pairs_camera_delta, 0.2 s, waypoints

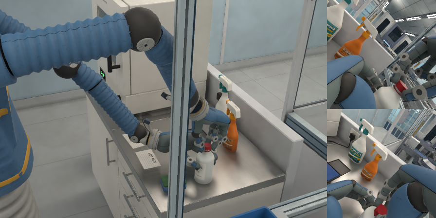R 168 140 1654, -2 85 52, 80 -30 53, 22, tips 26 52 197, 42 99 199, 10 100 199, -18 65 97. L 167 208 1703, 58 59 -56, -80 29 -52, 63, tips 28 -27 198, 36 -116 200, 7 -116 200, -22 -114 193. Camera 1143, 2 -86 -51

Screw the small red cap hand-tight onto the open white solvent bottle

R: position x=+0 y=+0 z=+1 rotation rx=-0.9 ry=+19.8 rz=+11.7 grip=-15 thumb thumb_x=+3 thumb_y=+26 thumb_z=-9 index index_x=-2 index_y=-14 index_z=-4 middle middle_x=+0 middle_y=-12 middle_z=-5 ring ring_x=+0 ring_y=+1 ring_z=-4 | L: position x=+0 y=+0 z=+0 rotation rx=+0.1 ry=+0.1 rz=-0.1 grip=-15 thumb thumb_x=-1 thumb_y=-31 thumb_z=-6 index index_x=+1 index_y=+18 index_z=-3 middle middle_x=+0 middle_y=+9 middle_z=-3 ring ring_x=+1 ring_y=+5 ring_z=-1
